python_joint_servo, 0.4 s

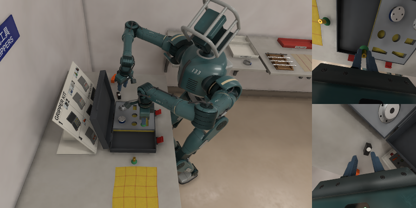R joints 101 52 -103 120 -94 90 130, 409 -230 90, 9 -16 -98, 89 45 1, 38. L joints 114 29 -111 108 108 -76 48, 414 90 125, 0 1 -100, -42 -91 0, 14. Torso joints 318. Base. Camera 762 738 999, -38 -60 -71, -89 45 9
right.servo_j([1.763, 0.912, -1.791, 2.087, -1.647, 1.563, 2.275])
right.gripper.move(0.038)
left.servo_j([1.991, 0.505, -1.939, 1.880, 1.882, -1.329, 0.835])
left.gripper.move(0.014)
torso.move(0.318)
base.move(0.000, 0.000, 0.000)

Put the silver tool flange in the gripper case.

right.servo_j([1.738, 0.966, -1.770, 2.037, -1.582, 1.544, 2.420])
right.gripper.move(0.036)
left.servo_j([1.947, 0.332, -1.921, 1.793, 1.881, -1.287, 0.913])
left.gripper.move(0.009)
torso.move(0.320)
